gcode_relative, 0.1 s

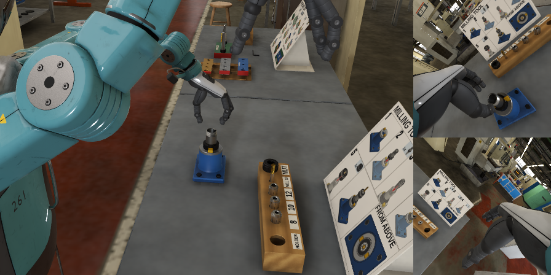R 564 -104 529, 0 0 -100, 100 0 0, 96, tips 15 -12 123, 21 106 124, 4 106 125. L 497 413 170, 0 0 -100, -100 0 0, 47, tips 15 -16 124, 21 -78 125, 4 -77 125. Base. Camera 450 -661 691, 3 88 -48, 100 -2 3

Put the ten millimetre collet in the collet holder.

T2 G91 G1 X3.0 Y-4.3 Z0.2 A0.0 B0.0 C0.0 S45.5
T2 M100 (index) 0.1 0.9 0.0
